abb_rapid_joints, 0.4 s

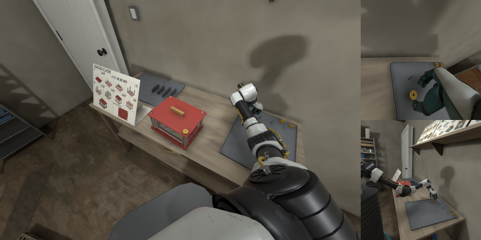R joints 24 48 60 6 -88 85, 371 -711 60, 0 0 -100, -28 -96 0, 42, tips 15 18 125, 23 76 126, 6 75 125, -10 40 66, -21 39 59. Torso joints 359. Base. Camera 76 -42 638, 58 -30 -76, -45 -89 1
MoveAbsJ [24.0,47.8,60.5,6.4,-88.0,85.1], vmax, fine, tool0;
g_MoveTo 41.8;
Set_thumb [14.9,18.5,124.6];
Set_index [23.3,75.5,125.9];
Set_middle [6.2,75.1,125.4];
Set_ring [-9.9,40.2,66.1];
Set_little [-21.2,39.1,59.4];
Set_torso [359.3];
Set_base [0.0,0.0,0.0];

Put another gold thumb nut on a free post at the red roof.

MoveAbsJ [24.2,46.2,57.3,5.0,-85.1,85.4], vmax, fine, tool0;
g_MoveTo 39.4;
Set_thumb [14.9,19.5,124.6];
Set_index [23.3,73.5,125.9];
Set_middle [6.2,74.9,125.4];
Set_ring [-10.0,40.2,66.1];
Set_little [-21.0,39.0,59.5];
Set_base [-0.1,-0.1,0.0];
